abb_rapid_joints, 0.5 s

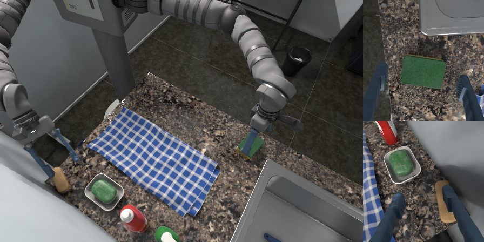R joints 77 -6 -74 56 -127 61 -16, 679 248 87, 37 60 -71, 86 -52 0, 68. L joints 96 94 -92 66 -131 104 5, 342 833 81, 7 16 -98, 91 -41 0, 124. Camera 744 660 774, -46 -14 -87, -36 93 4
T_ROB_R: MoveAbsJ [77.2,-6.0,-74.0,56.4,-127.2,60.8,-15.6], vmax, fine, tool0;
T_ROB_R: g_MoveTo 68.1;
T_ROB_L: MoveAbsJ [95.9,93.9,-91.6,65.8,-130.6,103.5,5.4], vmax, fine, tool0;
T_ROB_L: g_MoveTo 123.6;

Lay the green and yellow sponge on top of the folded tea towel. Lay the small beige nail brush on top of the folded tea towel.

T_ROB_R: MoveAbsJ [81.3,-9.4,-77.5,47.5,-126.4,65.7,-21.6], vmax, fine, tool0;
T_ROB_R: g_MoveTo 54.1;
T_ROB_L: MoveAbsJ [94.9,94.4,-93.2,66.7,-128.2,100.5,7.7], vmax, fine, tool0;
